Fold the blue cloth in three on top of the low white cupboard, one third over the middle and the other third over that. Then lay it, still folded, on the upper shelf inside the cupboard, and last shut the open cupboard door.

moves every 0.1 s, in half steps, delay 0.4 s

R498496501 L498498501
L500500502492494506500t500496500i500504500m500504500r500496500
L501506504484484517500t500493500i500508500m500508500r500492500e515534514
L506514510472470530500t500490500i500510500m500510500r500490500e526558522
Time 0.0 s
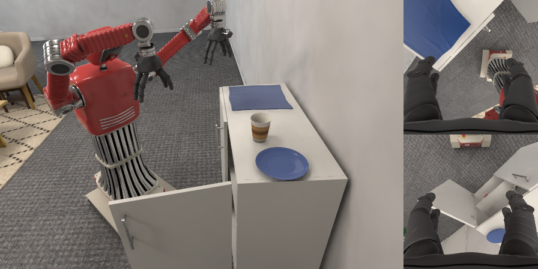C533 R443607495500600500572500569126t518426647i518574647m482574647r482426647e363567492 L513605584500600500428500431126t518574647i518426647m482426647r482574647e479584648

R501498502 L510522511461458542500t500489500i500510500m500510500r500490500e526578537
L513524513457450553500t500491500i500510500m500510500r500490500e518582547
L515524516455444561500t500493500i500511500m500511500r500489500e512590554
L517524516456440566500t500495500i500511500m500511500r500489500
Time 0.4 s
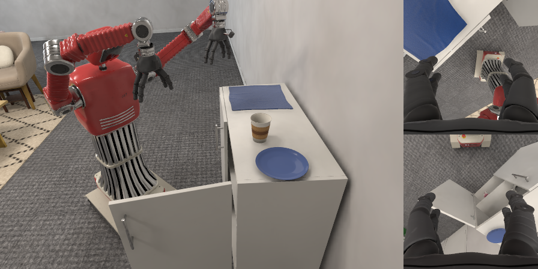C533 R443607495500600500572500569126t518426647i518574647m482574647r482426647e363567492 L513606584492599491434488426121t518569647i518432647m482432647r482568647e481587649

L519524517462442567500t500495500i500511500m500511500r500489500
L521524517465444572500t500494500i500511500m500511500r500489500
L521524515466448576500t500493500i500511500m500511500r500489500
L521522515468450577500t500492500i500512500m500512500r500488500
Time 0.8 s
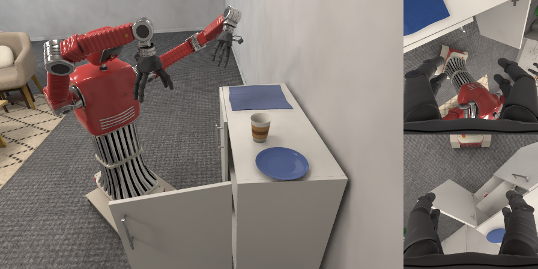C533 R443607495500600500572500569126t518426647i518574647m482574647r482426647e364567492 L515611585468585458472449419099t518558647i518443647m482443647r482557647e485605659

L523520518469452581500t500491500i500512500m500512500r500488500
L522518520468458583500t500491500i500510500m500510500r500490500
L523518518468462583500t500491500i500505500m500505500r500495500e454564547
L524518518467464587500t500491500i500504500m500504500r500496500e448568545
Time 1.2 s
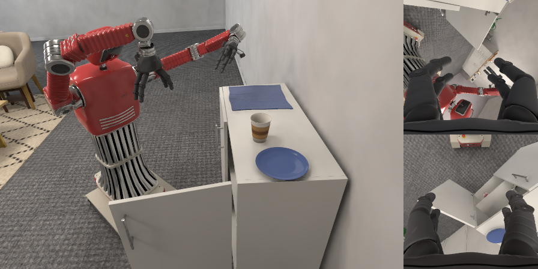C533 R444607495500600500572500569126t518426647i518574647m482574647r482426647e364567492 L520616587458542420544432441076t518550647i518458647m482458647r482543647e481622672

L524512520465468586500t500494500e445564541
L525512524465470586500t500495500e442560538
L525512526463472586500t500498499i500503499m500503499r500497499
L526514529463474586500t500492498i500511497m500511497r500489497
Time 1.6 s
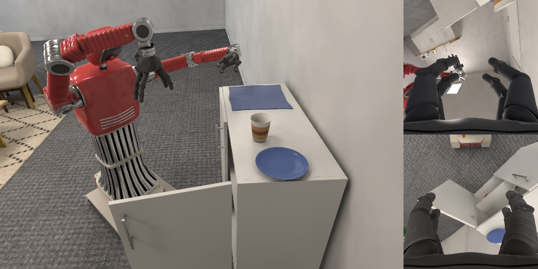C533 R443607495500600500572500569126t518426647i518574647m482574647r482426647e364567492 L526619590474498404591466476055t518539647i518468647m482468647r482532647e471637683

L528514531464474582500t500497500i500499500m500499500r500501500
L525512533465474578500i500497501m500497501r500503501
L523516532468474577500
L523518534471476571500
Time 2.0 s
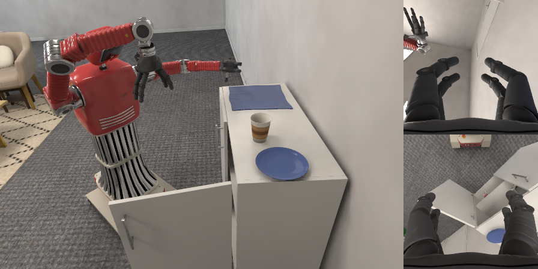C533 R444607495500600500572500569126t518426647i518574647m482574647r482426647e364567492 L532622595508465407596527498046t518533646i518471646m482471646r482529646e459649691

L522522536471476571500i500499500m500499500
L518526535474476568500
L516530535474476568500e471560483
L516532535476476566500e484550480
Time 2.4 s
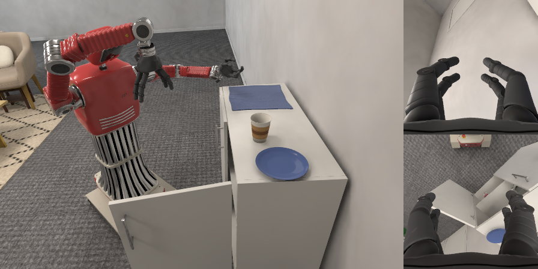C533 R443607495500600500572500569126t518426647i518574647m482574647r482426647e364567492 L539625603548459422565576500044t518530647i518470647m482470647r482530647e447659696

L516534537476476566500e495524488
L512536536476476566500e503490505
L510534535477474564500e512462517
L508532535477472564500
